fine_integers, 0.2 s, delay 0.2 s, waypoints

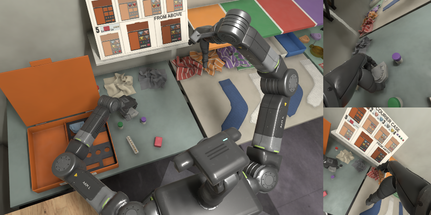R 471 -150 1306, 0 0 -100, 100 0 0, 96, tips 15 -12 123, 21 106 124, 4 106 125, -13 107 122, -28 104 102. L 568 99 843, 1 -1 -100, -51 86 -1, 37, tips 15 -11 124, 14 -81 125, 6 -45 63, -10 -42 56, -22 -42 51. Base. Camera -26 212 1901, 46 -23 -86, -34 -94 7
47087,-15001,130579,-22204,-22186,67,9600,1494,-1197,12308,2111,10564,12424,395,10618,12530,-1255,10668,12163,-2815,10435,10223,56831,9865,84274,-8227,30266,-200,3671,1516,-1114,12438,1449,-8082,12531,647,-4489,6292,-1003,-4238,5608,-2162,-4153,5141,0,0,0

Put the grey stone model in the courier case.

47088,-15024,130581,-22220,-22193,7,9600,1493,-1193,12310,2112,10562,12425,393,10616,12531,-1256,10666,12164,-2816,10434,10224,56593,10892,88848,-8232,30254,-219,2241,1620,-3834,12035,1746,-5361,12015,647,-4491,6282,-963,-4136,5677,-2077,-4054,5211,-3,-2,-1
